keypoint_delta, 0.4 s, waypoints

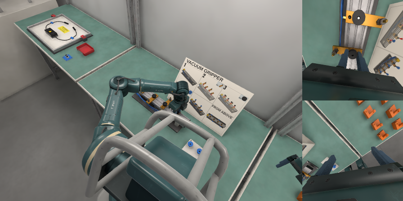R 503 647 132, 0 100 0, 32 0 -95, 110. L 153 827 541, 0 100 0, 75 0 66, 25. Base. Camera 923, 0 80 60, 100 0 0

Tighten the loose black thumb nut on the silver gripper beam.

R499500499 L500500500485500464514500535 B500500500
